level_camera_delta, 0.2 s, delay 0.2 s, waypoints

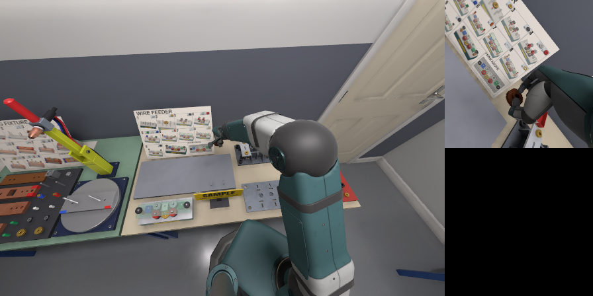R -24 642 491, 0 100 0, -36 0 93, 7, tips 17 31 107, 18 62 108, 7 44 64. Base. Head 34 55. Camera 807, 0 82 58, 100 0 0

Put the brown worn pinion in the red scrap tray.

R570500580501508500493t501511495i502489494m500500500 B500500500 E499500
